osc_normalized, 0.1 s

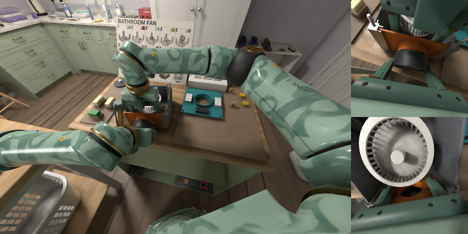R 503 0 913, -5 2 -100, -35 -94 0, 80. L 440 25 904, 60 -22 -77, -36 -93 -1, 77. Base. Head -17 50. Camera 186 -22 1263, 61 -19 -77, -29 -96 0

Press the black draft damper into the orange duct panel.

[0.000, 0.000, 0.000, 0.000, 0.000, 0.000, -0.46, 0.007, 0.000, 0.000, 0.000, 0.000, 0.000, -0.22, 0.000, 0.000, 0.000, 0.000, 0.000]
